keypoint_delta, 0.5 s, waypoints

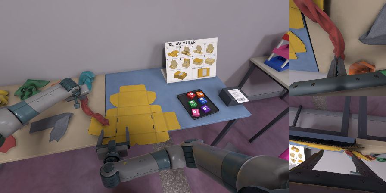R -161 683 384, -13 38 92, -99 0 -14, 120. L -398 673 617, -15 85 50, -89 11 -45, 4. Base. Camera 1514, 0 73 69, 100 0 0

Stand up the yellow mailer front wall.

R473518492506497499505499505 L485499500504499502496500498 B500500500
